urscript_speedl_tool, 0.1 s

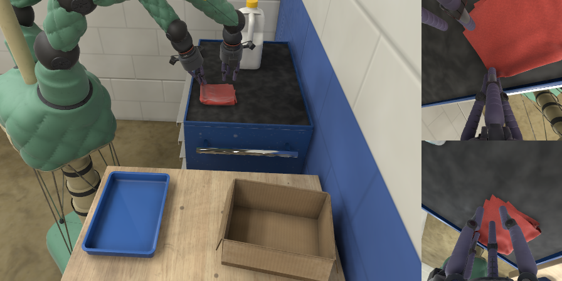R 76 660 1115, -2 98 21, 90 11 -42, 33. L -29 688 1114, 37 92 12, 3 12 -99, 5. Camera 1677, 0 67 74, 100 0 0

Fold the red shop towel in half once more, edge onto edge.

speedl(in_tool([0.007, -0.052, 0.025, 0.00, 0.00, 0.00]), a=5) # right
rq_move(171) # right
speedl(in_tool([-0.025, -0.006, -0.009, 0.11, 0.15, -0.21]), a=5) # left
rq_move(253) # left
